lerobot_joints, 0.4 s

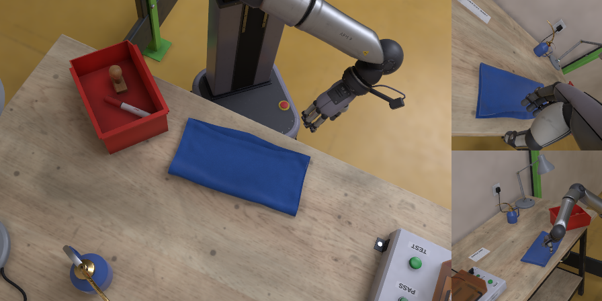R joints 134 13 51 94 -72 -97 140, 486 -83 142, 0 -4 -100, 17 -98 4, 44, tips 13 10 105, 18 67 106, 3 67 105, -10 68 102. Torso joints 756. Camera 824 -495 1054, -34 18 -92, 33 94 6
{"j1.pos": 133.7, "j2.pos": 13.3, "j3.pos": 50.7, "j4.pos": 93.9, "j5.pos": -71.6, "j6.pos": -97.3, "j7.pos": 139.6, "grip.pos": 55, "thumb_x.pos": 12.5, "thumb_y.pos": 10.5, "thumb_z.pos": 104.7, "index_x.pos": 17.8, "index_y.pos": 67.1, "index_z.pos": 105.9, "middle_x.pos": 3.2, "middle_y.pos": 67.4, "middle_z.pos": 105.3, "ring_x.pos": -10.5, "ring_y.pos": 67.7, "ring_z.pos": 102.2, "t1.pos": 756.0}

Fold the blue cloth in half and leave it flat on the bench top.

{"done": true}
